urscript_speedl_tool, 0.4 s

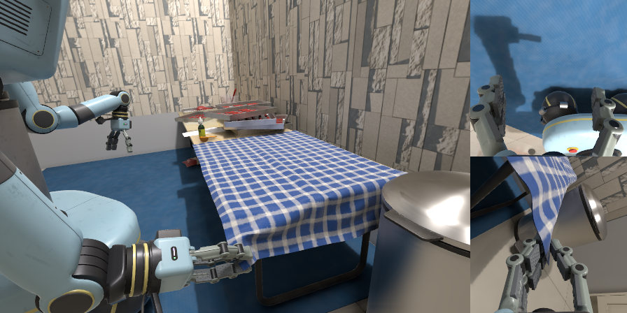R -4 277 312, 88 28 39, 42 -85 -33, 2. L -531 279 1000, -12 97 -21, 88 0 -48, 104. Camera 582, -2 32 95, 100 7 0

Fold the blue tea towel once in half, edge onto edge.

speedl(in_tool([0.005, 0.037, -0.014, 0.09, 0.10, -0.52]), a=5) # right
rq_move(255) # right
speedl(in_tool([0.000, 0.000, 0.000, 0.00, 0.00, 0.00]), a=5) # left
rq_move(0) # left
